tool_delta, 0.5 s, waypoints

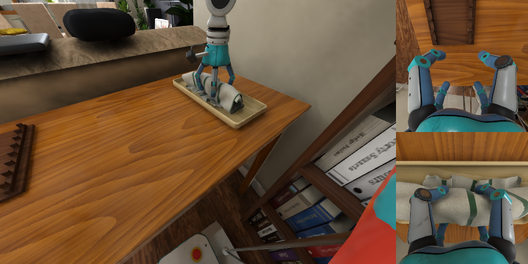R 53 206 417, 0 100 0, 13 0 99, 66, tips 0 -40 123, 40 0 124, 0 40 123, -39 0 124. L -319 103 42, -6 100 7, 16 -6 99, 79, tips 0 46 123, 46 0 123, 0 -46 123, -46 0 123. Base. Head -30 45. Camera 241, 0 71 71, 100 0 0

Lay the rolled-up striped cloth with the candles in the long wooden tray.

R500500506500500500522t500489500i512500499m500511500r488500500 L500500500500500500501t500501500i500500500m500500500r500500500 E500500
